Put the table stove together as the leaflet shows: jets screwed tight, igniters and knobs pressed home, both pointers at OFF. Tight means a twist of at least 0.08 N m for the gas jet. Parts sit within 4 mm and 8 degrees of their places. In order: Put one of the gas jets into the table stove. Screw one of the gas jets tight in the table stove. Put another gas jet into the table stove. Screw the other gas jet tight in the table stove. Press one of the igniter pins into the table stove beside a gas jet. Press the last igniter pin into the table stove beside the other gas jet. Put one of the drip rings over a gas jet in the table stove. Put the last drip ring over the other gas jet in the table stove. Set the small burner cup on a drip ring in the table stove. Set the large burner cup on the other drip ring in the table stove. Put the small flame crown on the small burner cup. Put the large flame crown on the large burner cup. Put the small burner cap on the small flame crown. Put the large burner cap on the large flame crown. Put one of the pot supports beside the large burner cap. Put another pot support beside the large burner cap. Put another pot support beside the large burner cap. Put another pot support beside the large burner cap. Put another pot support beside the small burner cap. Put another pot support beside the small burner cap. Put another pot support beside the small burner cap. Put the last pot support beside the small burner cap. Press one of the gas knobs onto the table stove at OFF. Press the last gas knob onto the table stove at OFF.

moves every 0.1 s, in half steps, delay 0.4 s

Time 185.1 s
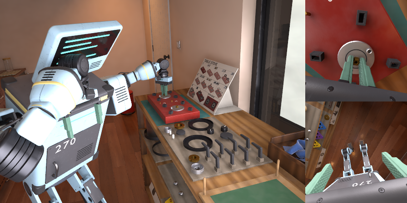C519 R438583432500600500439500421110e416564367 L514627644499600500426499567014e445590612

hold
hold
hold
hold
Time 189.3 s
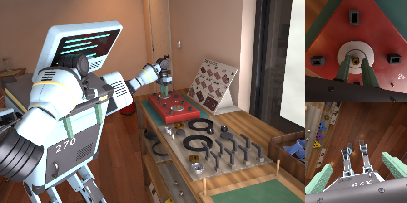C519 R438583432500600500439500421110e416564367 L513627644501600500573499432025e452603610

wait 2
L500500500500500500495
hold
L500500500500500500495
L500500500500500500495
hold
L500500500500500500495
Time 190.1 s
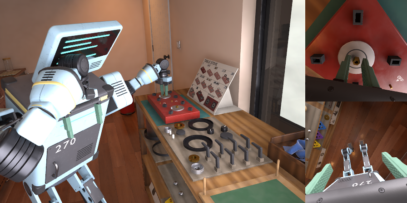C519 R438583432500600500439500421110e416564367 L513627644501600499574499432020e451603610

hold
L500500500500500500496
L500500500500500500505
hold
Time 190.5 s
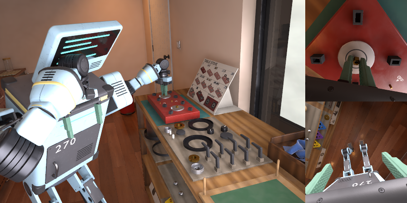C519 R438583431500600500439500421110e416564367 L513627644501600499574499432014e451603610

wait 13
L500500500500518500500
L500500500500550500500
L500500500500572500500
L500500500500580500500
L500500500500580500500
L500500500500580500500
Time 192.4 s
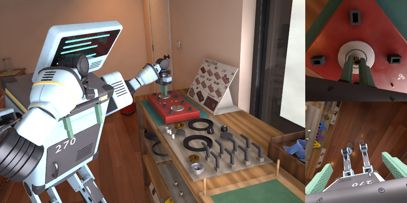C519 R438583432500600500439500421110e416564367 L513627644501600499561499421014e451602610

L501500502500580500500
L501500502500582500500
L500500500500580500500
L500500500500580500500
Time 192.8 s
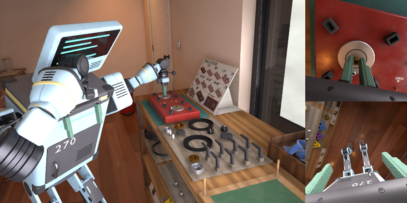C519 R438583432500600500439500421110e416564367 L513627644500600499506499400014e450599611

L500500500500580500500
L500500500500580500500
L500500500500580500500
L500500500500582500500
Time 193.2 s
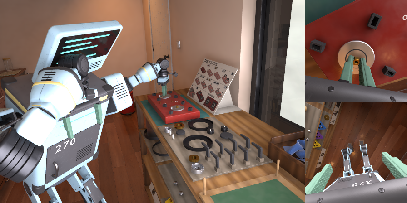C519 R438583432500600500439500421110e416564367 L513627644500600499449499414014e449597611

L500500500500582500500
L500500500500580500500
L500500500500580500500
L500500500500580500500
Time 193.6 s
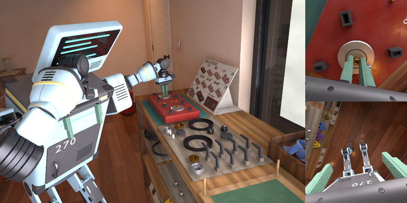C519 R438583432500600500439500421110e416564367 L514627644499600499409499458014e448595612

L500500500499580498500
L500500500499580498500
L500500500500580500500
L500500500500562500500
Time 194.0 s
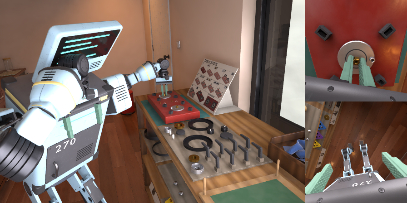C519 R438583432500600500439500421110e416564367 L514627644499600500401499516014e447593612

L500500500500532500500
hold
hold
L500500500500500500514
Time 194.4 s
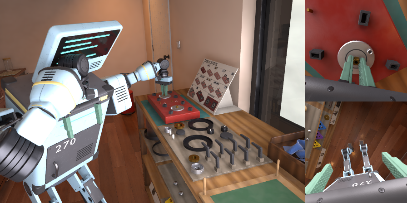C519 R438583431500600500439500421110e416564367 L514627644499600500424499565014e446591612

L500500500500500500511
hold
hold
hold
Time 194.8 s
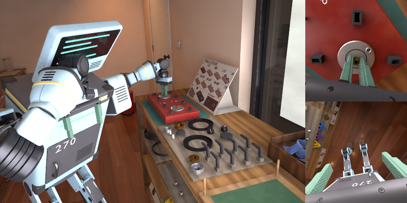C519 R438583432500600500439500421110e416564367 L514627644499600500427499568015e446591612

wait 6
L500500500500486500500
L500500500500462500500
L500500500500444500500
L500500500500438500500
L500500500500438500500
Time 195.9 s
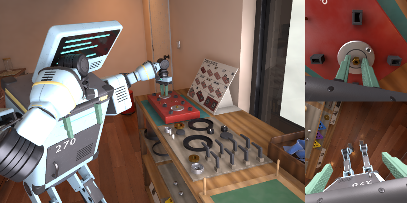C519 R438583431500600500439500421110e416564367 L514627644499600500426499568025e446591612

L500500500500438500500
L500500500500438500500
L500500500500438500500
L500500500500436500500
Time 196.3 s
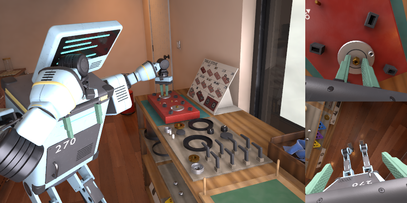C519 R438583432500600500439500421110e416564367 L514627644499600500408500538025e447592612

L499500498500436500500
L499500498500438500500
L500500500500438500500
L500500500498438501500
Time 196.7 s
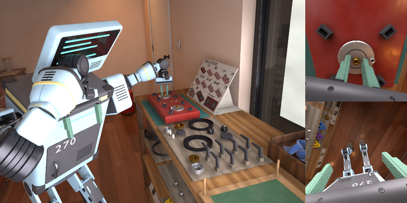C519 R438583432500600500439500421110e416564367 L514627644500600500401500487025e447595612

L500500500498438501500
L500500500501438502500
L500500500501438502500
L500500500500438500500
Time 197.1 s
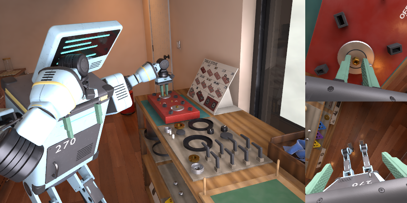C519 R438583431500600500439500421110e416564367 L514627644500600499417500444025e448597611

L501500502500438500500
L500500500500438500500
L500500500500438500500
L500500500500438500500
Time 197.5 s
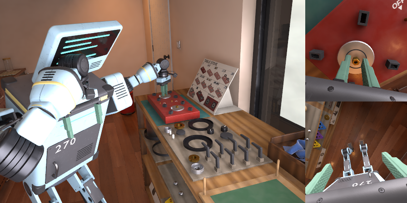C519 R438583431500600500439500421110e416564367 L513627644500600499452499413025e449599611

L500500500500438500500
L500500500500438500500
L500500500500438500500
L502500499500438500500
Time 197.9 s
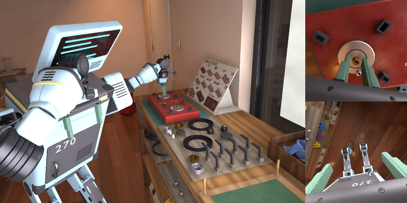C519 R438583431500600500439500421110e416564367 L513627644500600499496499400025e451601610

L502500499500438500500
L500500500500438500500
L500500500500452500500
L500500500500476500500
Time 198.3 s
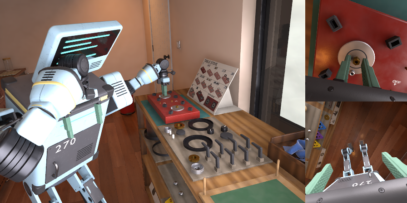C519 R438583432500600500439500421110e416564367 L513627644501600499541499409025e452603610

hold
hold
hold
L498500501
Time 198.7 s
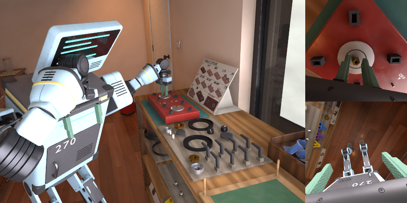C519 R438583432500600500439500421110e416564367 L514627644501600500573499431025e452603610

hold
hold
hold
L500500500500500500495
hold
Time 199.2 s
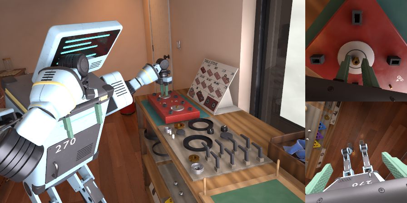C519 R438583432500600500439500421110e416564367 L513627644501600500573499432025e452603610

L500500500500500500495
hold
L500500500500500500495
hold
L500500500500500500496
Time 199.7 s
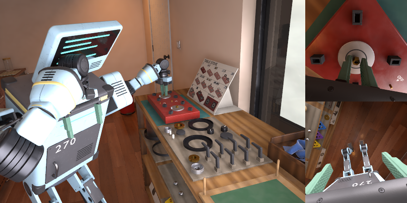C519 R438583432500600500439500421110e416564367 L513627644501600500573499432015e451603610

L500500500500500500505
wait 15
L500500500500518500500
L500500500500550500500
L500502500500572500500
L500502500500580500500
L500500500500580500500
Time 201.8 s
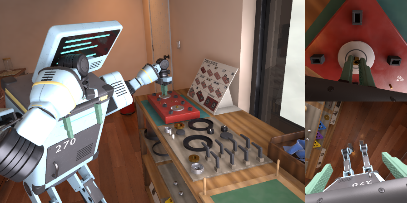C519 R438583432500600500439500421110e416564367 L513627644501600500572499431014e451603610

L500500500500580500500
L500500500500580500500
L500500500500580500500
L500500500500580500500
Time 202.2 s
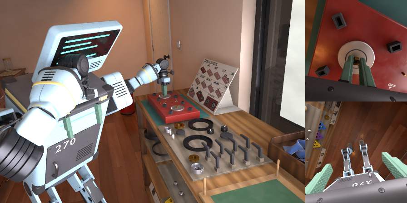C519 R438583431500600500439500421110e416564367 L513627644501600499528499404014e450600611

L500500500500580500500
L500500500500580500500
L500500500500582500500
L500500500500582500500
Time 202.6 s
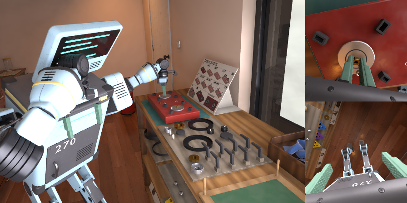C519 R438583431500600500439500421110e416564367 L513627644500600499469499405014e449598611

L500500500500580500500
L500500500500580500500
L500500500500580500500
L500500500500580500500
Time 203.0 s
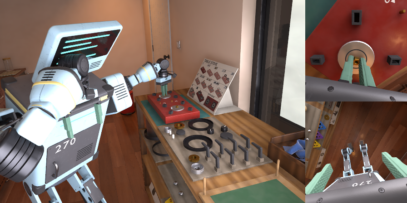C519 R438583431500600500439500421110e416564367 L514627644500600499421499439014e448595612

L500500500500580500500
L500500500500580500500
L500500500499580498500
L500500500499580498500
